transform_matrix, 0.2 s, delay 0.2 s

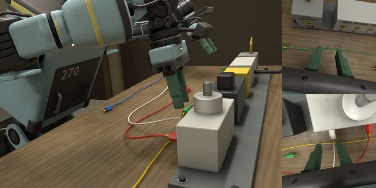R 620 -270 89, 18 1 -98, 7 -100 0, 32. L 559 296 117, 57 -8 -82, -14 -99 0, 31. Base. Camera 804 -784 263, -46 84 -27, 89 45 -9
right matrix: 0.982 0.068 0.179 0.620 0.067 -0.998 0.011 -0.270 0.179 0.001 -0.984 0.089; gripper: 0.032
left matrix: 0.813 -0.140 0.565 0.559 -0.115 -0.990 -0.080 0.296 0.571 0.000 -0.821 0.117; gripper: 0.031
base: 0.000 0.000 0.000

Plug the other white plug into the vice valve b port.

right matrix: 0.938 0.305 0.167 0.582 0.300 -0.952 0.053 -0.207 0.175 0.000 -0.985 0.094
